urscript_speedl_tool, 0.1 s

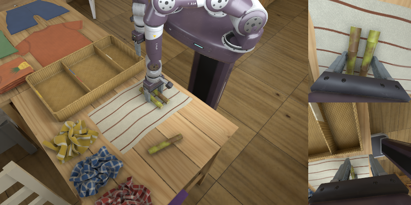R -59 688 867, 0 100 0, 73 0 69, 55. L -4 812 670, 1 100 0, -74 1 -67, 73. Base. Camera 831, 0 79 61, 100 1 0

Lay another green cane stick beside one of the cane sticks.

speedl(in_tool([0.000, 0.000, 0.000, 0.00, 0.00, 0.00]), a=5) # right
rq_move(105) # right
speedl(in_tool([0.000, 0.000, 0.000, -0.03, -0.02, 0.00]), a=5) # left
rq_move(69) # left
set_base([0.000, 0.000, 0.00])
